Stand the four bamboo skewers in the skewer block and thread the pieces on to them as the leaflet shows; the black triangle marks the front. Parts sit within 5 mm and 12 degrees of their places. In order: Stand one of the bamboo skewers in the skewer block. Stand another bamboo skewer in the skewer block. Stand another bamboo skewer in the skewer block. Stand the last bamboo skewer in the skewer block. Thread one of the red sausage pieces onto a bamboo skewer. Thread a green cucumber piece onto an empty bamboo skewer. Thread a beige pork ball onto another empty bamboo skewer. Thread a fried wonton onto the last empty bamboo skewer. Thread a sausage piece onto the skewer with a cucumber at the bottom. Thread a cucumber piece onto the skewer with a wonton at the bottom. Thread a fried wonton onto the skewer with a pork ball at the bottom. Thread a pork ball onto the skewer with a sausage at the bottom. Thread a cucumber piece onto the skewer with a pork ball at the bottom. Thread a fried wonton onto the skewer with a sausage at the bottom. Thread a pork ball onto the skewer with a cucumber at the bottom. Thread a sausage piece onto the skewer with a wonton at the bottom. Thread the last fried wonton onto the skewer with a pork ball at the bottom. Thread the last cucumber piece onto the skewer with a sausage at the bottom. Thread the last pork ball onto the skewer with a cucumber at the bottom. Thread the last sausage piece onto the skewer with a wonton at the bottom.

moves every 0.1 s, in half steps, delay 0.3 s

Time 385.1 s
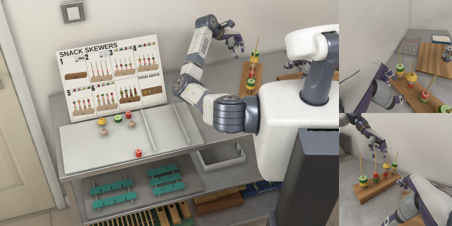C544 R624774594452588498470486594096t515488623i521606624m504606625r487607622l472604602e723731525 L572771630541587472443501418024t515480625i515425625m506457574r490460566l478461559e513754550

L440498472500494500500
L435496470500492500500
L430496463499492501500
L427496457499492501500
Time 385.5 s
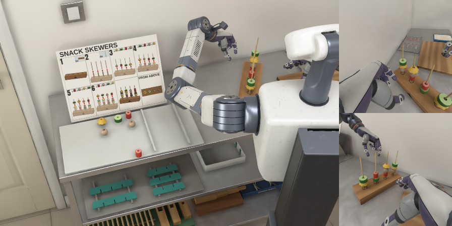C544 R624774594452588498470486594096t515488623i521606624m504606625r487607622l472604602e723731525 L563771627542587473445501416024t515480625i515425625m506457574r490460566l478461559e506756546

L426496450500490500500
L427498446499490499500
L430500443499490499500
L431500441500490500500
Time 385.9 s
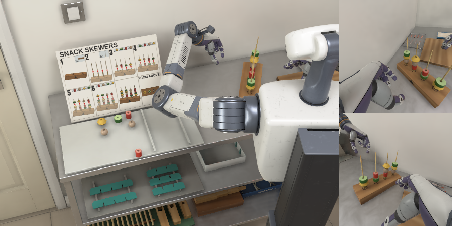C544 R624774594452588498470486594096t515488623i521606624m504606625r487607622l472604602e723731525 L548770619543587476451500413024t515480625i515425625m506457574r490460566l478461559e494758536

L433500440500488500500
L433498440499486499500
L433496443499486499500
L433498446500486500500e451468419
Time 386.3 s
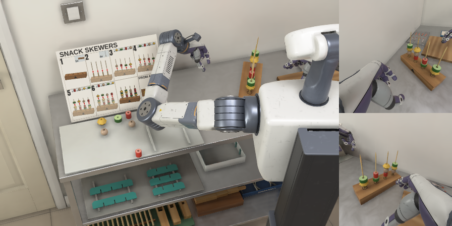C544 R624774594452588498470486594096t515488623i521606624m504606625r487607622l472604602e723731525 L532770607545587480458501409024t515480625i515425625m506457574r490460566l478461559e481759521

L430500449500486500500
L429502453497484500500
L430502457497480500500
L432502461500478500500
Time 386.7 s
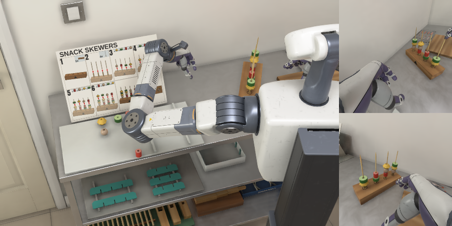C544 R624774594452588498470486594096t515488623i521606624m504606625r487607622l472604602e723731525 L518769594547587485468501405024t515480625i515425625m506457574r490460566l478461559e470755503

L430506463500474500500
L430510463500470500500
L432512464500466500500
L430512466499464501500
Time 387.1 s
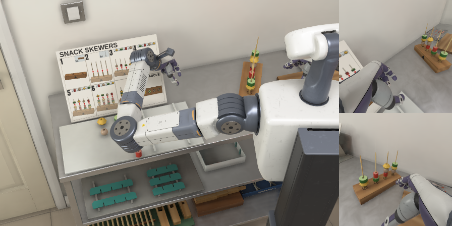C544 R624774594452588498470486594096t515488623i521606624m504606625r487607622l472604602e723731525 L503769585549587492482501402024t515480625i515425625m506457574r490460566l478461559e463748486

L430512466497464500500
L430514466499464499500
L427514463500464500500
L429514461499466501500
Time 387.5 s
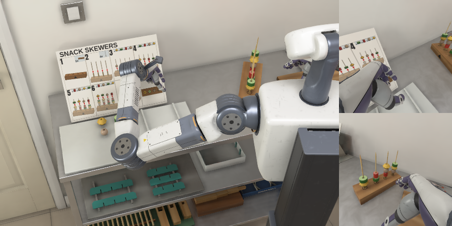C544 R624774594452588498470486594096t515488623i521606624m504606625r487607622l472604602e723731525 L488771578550587504507501400024t515480625i515425625m506457574r490460566l478461559e465754472

L429516456499468501500
L429518453499466501500
L429518453500466500500
L427520451500466500500
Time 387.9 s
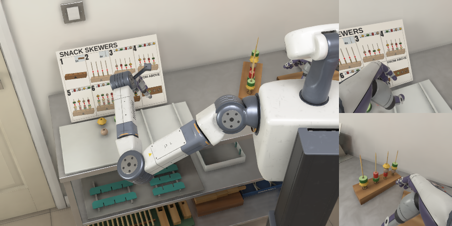C544 R624774594452588498470486594096t515488623i521606624m504606625r487607622l472604602e723731525 L472774570547587517534500406024t515480625i515425625m506457574r490460566l478461559e471761462

L429522450500468500500
L432524453499470501500
L430526454499474501500
L432526456500480500500
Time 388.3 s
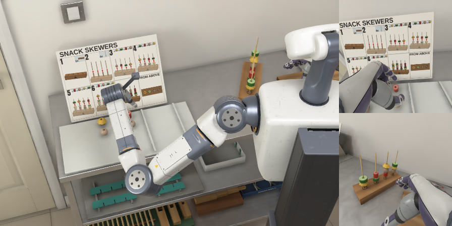C544 R624774594452588498470486594096t515488623i521606624m504606625r487607622l472604602e723731525 L456778560541586528556500417024t515480625i515425625m506457574r490460566l478461559e477766453

L434530461500486500500
L439536468500490500500
L452538475499492501500
L463540481
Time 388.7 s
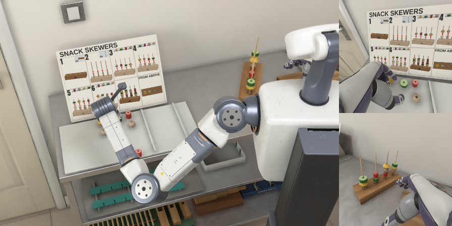C544 R624774594452588498470486594096t515488623i521606624m504606625r487607622l472604602e723731525 L441783550535587536571500430024t515480625i515425625m506457574r490460566l478461559e482769448

L473538488500498500500
L480534492
L489526494
L493518496
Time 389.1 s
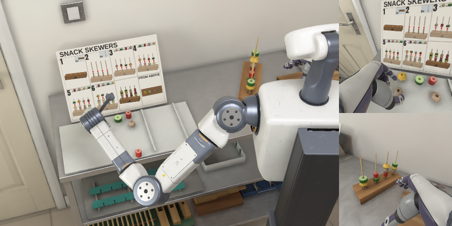C544 R624774594452588498470486594096t515488623i521606624m504606625r487607622l472604602e723731525 L429791544533587537575500434024t515480625i515425625m506457574r490460566l478461559e483770448

L496510499
hold
hold
hold
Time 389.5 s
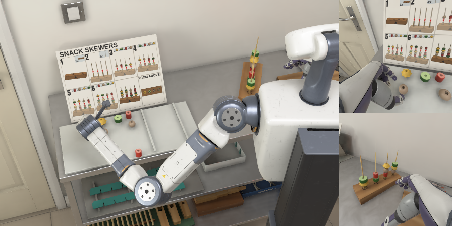C544 R624774594452588498470486594096t515488623i521606624m504606625r487607622l472604602e723731525 L426797543533586538575500434024t515480625i515425625m506457574r490460566l478461559e484772449

L501502501
L503506506
L504510507
L506514508
L507518510
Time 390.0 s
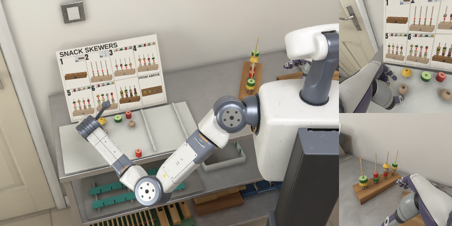C544 R624774594452588498470486594096t515488623i521606624m504606625r487607622l472604602e723731525 L426798543533587538575500434024t515480625i515425625m506457574r490460566l478461559e484772449

L507522510
L507520510
L506516508
L506512506
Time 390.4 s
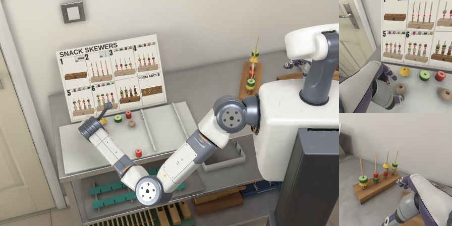C544 R624774594452588498470486594096t515488623i521606624m504606625r487607622l472604602e723731525 L428801545533587538575500434024t515480625i515425625m506457574r490460566l478461559e484773450

L503508503
L501504501
hold
hold
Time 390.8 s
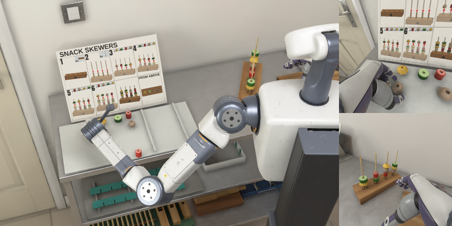C544 R624774594452588498470486594096t515488623i521606624m504606625r487607622l472604602e723731525 L429805547533587537575500434024t515480625i515425625m506457574r490460566l478461559e485774451

hold
Lt500495500i500504500
hold
Lt500495500i500504500
Lt500495500i500504500
Lt500495500i500504500
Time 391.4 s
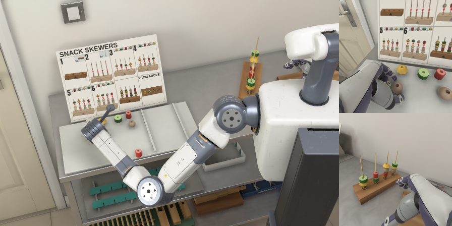C544 R624774594452588498470486594096t515488623i521606624m504606625r487607622l472604602e723731525 L429805547533587538575500434023t515480625i515426625m506457574r490460566l478461559e485775451

Lt500495500i500504500
Lt500495500i500504500
Lt500498500i500505500
Lt500497499i500503499r500500499
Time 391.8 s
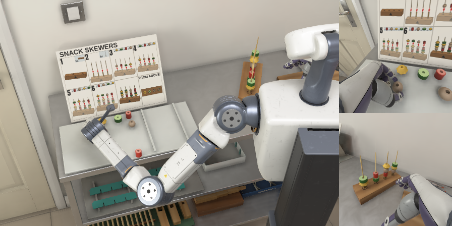C544 R624774594452588498470486594096t515488623i521606624m504606625r487607622l472604602e723731525 L429805547533587538575500434014t515473625i515431625m506457574r490460566l478461559e485775451

Lt500494498i501505498m500500497r500500497l501500498
hold
Lt500492498i501506499m500500497r500500497l501500497
Li500507499m500500497r500500497
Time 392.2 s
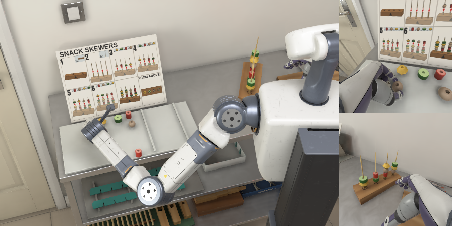C544 R624774594452588498470486594096t515488623i521606624m504606625r487607622l472604602e723731525 L429805547533587538575500434011t515471625i515433626m506457574r490460566l478461559e485775451

L500494500t500494499m500500497l500500498e494494494
L500486500m500500497r500500497l500499498
L500472500
L501458501m500499498r500499498l500499498
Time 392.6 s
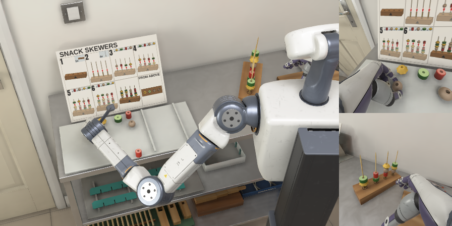C544 R624774594452588498470486594096t515488623i521606624m504606625r487607622l472604602e723731525 L429805547533587538575500434010t515470624i516433625m506457570r490460562l479461556e485775451

L509452506
L517450511500502500500
L533450524500506500500
L554448539500510500500
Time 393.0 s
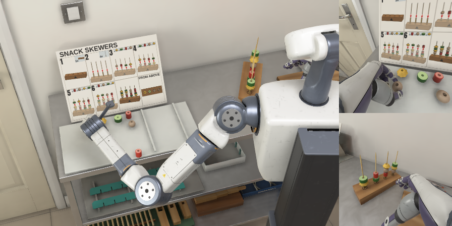C544 R624774594452588498470486594096t515488623i521606624m504606625r487607622l472604602e723731525 L429798547533587538575500434010t515470625i515434625m507456567r490459559l479460554e483772450

L571452550500514500500
L580460556500514500500
L578470554500514500500
L576476549499514499500
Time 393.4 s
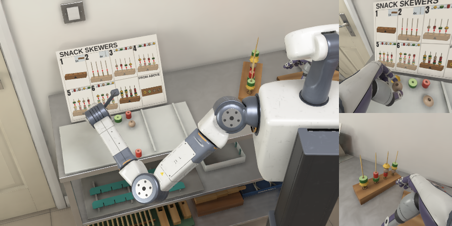C544 R624774594452588498470486594096t515488623i521606624m504606625r487607622l472604602e723731525 L436788552534587536573500431011t515470625i515434625m507456566r490459559l479460553e481770451

L573480543499514499500
L577480541501514499500e483488520
L578482540501514499500
L578482540500516500500
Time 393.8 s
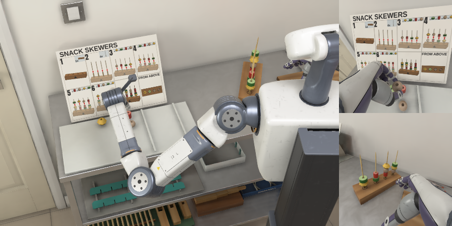C544 R624774594452588498470486594096t515488623i521606624m504606625r487607622l472604602e723731525 L453781563538587532565500424010t515470625i515434625m507456566r490459559l479460553e478768455

L578484540500516500500
L580486541500516500500
L581486540501516499500
L580488539501516499500
